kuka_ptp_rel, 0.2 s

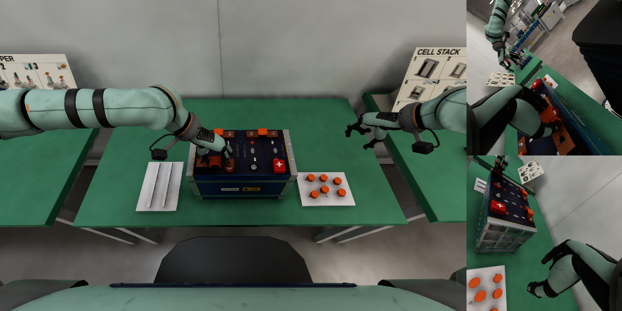R joints 37 98 -49 117 111 -41 -4, 410 -345 283, 0 0 -100, 76 65 0, 26, tips 13 13 104, 13 66 105, 5 37 62. L joints 72 56 -75 121 103 -55 1, 352 47 269, -1 0 -100, -1 100 1, 25, tips 13 -20 104, 18 -57 105, 3 -58 105. Torso joints 326. Base. Head 0 54. Camera 90 -1 702, 54 0 -84, 0 -100 0

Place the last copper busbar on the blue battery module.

R: PTP_REL {A1 0.00, A2 0.04, A3 0.00, A4 0.07, A5 -0.05, A6 0.03, A7 0.05}
R: GRIP(26.6)
L: PTP_REL {A1 2.15, A2 -7.94, A3 -1.29, A4 -4.54, A5 -3.55, A6 -0.38, A7 5.02}
L: GRIP(10.2)
